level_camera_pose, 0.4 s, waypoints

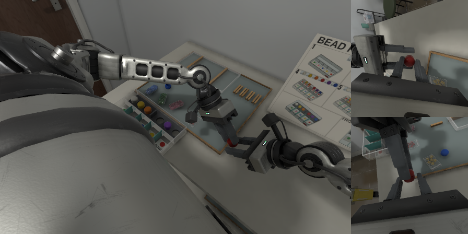R 178 459 240, -49 71 51, 71 -1 70, 39. L 163 439 254, 50 70 -50, -36 70 61, 28. Base. Head 50 53. Camera 1341, 0 80 61, 100 0 0
R545615310451571551571499570039 L541610313550570450464570561028 B500500500 E500500

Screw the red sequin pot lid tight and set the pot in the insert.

R545614309451571551571499570048 L541610313551570450464570562000
